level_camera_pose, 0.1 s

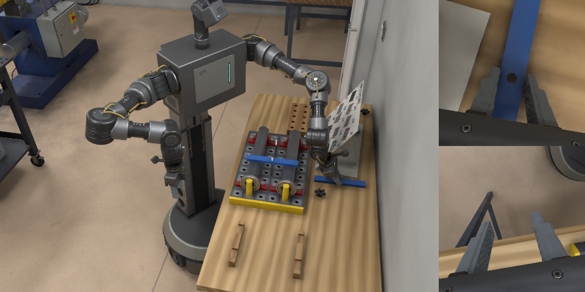R -206 1222 1204, 0 100 0, 23 0 97, 46. L 487 1363 1390, 51 86 2, -20 14 -97, 30. Base. Camera 2238, -2 64 77, 100 3 0
R448805551500600500523500597046 L622841598551586502480514403030 B500500500

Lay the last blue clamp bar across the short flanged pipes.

L622835597551586502480514403000
